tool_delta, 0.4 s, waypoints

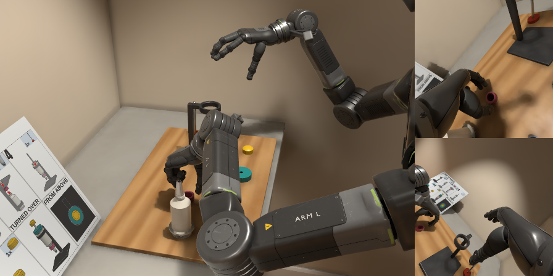R 67 418 1126, -56 82 -16, -78 -58 -22, 96, tips 15 -12 123, 21 106 124, 4 106 125, -13 107 122, -28 104 102. L -55 643 895, 0 100 0, 83 0 -56, 48, tips 15 -15 125, 24 -78 126, 6 -78 126, -10 -40 66, -21 -39 59. Base. Camera 700, 0 49 87, 100 1 0

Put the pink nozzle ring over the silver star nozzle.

R500500500t500500500 L500501530500500500499t500499500m500500500r500500500l500500500 B500500500
